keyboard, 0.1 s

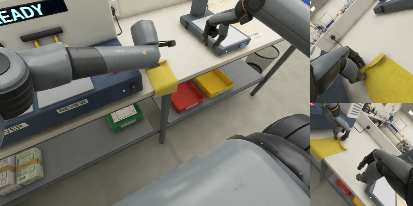R 216 356 518, 0 100 -1, -68 1 73, 4, tips 17 32 124, 25 61 125, 6 44 75, -13 40 67. L -31 455 526, 1 100 1, 18 1 -98, 24, tips 16 -27 124, 25 -67 125, 6 -67 125, -13 -41 67. Head -28 56. Camera 1273, 0 83 56, 100 0 0

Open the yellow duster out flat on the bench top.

L> x11
